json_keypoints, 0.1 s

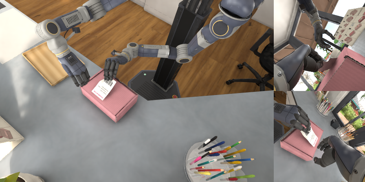R 593 -148 901, 0 1 -100, -3 100 1, 34, tips 15 22 124, 21 72 125, 4 72 125, -13 73 122, -28 74 109. L 500 -77 879, 83 39 -40, -51 25 -82, 0, tips 15 -39 124, 21 -50 125, 4 -50 125, -12 -47 121, -27 -49 109. Base. Camera 808 282 1554, -45 -26 -86, -65 75 11
{"right": {"points": [592.7, -149.3, 1020.6, 594.0, -175.5, 900.4, 592.4, -121.1, 900.9], "thumb": [15.4, 22.5, 124.2], "index": [20.7, 71.9, 125.1], "middle": [3.7, 71.9, 125.3], "ring": [-12.6, 72.8, 121.6], "little": [-27.8, 74.3, 108.7]}, "left": {"points": [400.6, -123.9, 926.6, 494.8, -74.2, 870.4, 505.1, -79.2, 886.8], "thumb": [14.9, -38.8, 123.7], "index": [20.9, -49.8, 125.3], "middle": [3.7, -49.7, 124.8], "ring": [-12.3, -46.7, 121.1], "little": [-27.5, -49.2, 109.3]}, "base": [0.0, 0.0, 0.000]}

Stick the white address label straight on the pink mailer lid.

{"right": {"points": [592.9, -149.1, 1020.6, 594.1, -175.5, 900.4, 592.5, -120.8, 900.8], "thumb": [15.5, 22.1, 124.3], "index": [20.7, 72.0, 125.1], "middle": [3.7, 72.0, 125.4], "ring": [-12.6, 73.4, 121.7], "little": [-27.9, 74.1, 108.7]}, "left": {"points": [397.5, -124.0, 921.8, 491.7, -74.4, 865.6, 502.0, -79.3, 882.1], "thumb": [15.9, -42.5, 122.7], "index": [20.6, -47.0, 124.3], "middle": [3.7, -49.4, 124.7], "ring": [-12.2, -46.5, 120.9], "little": [-27.5, -49.4, 109.3]}, "base": [-0.1, 0.1, 0.000]}
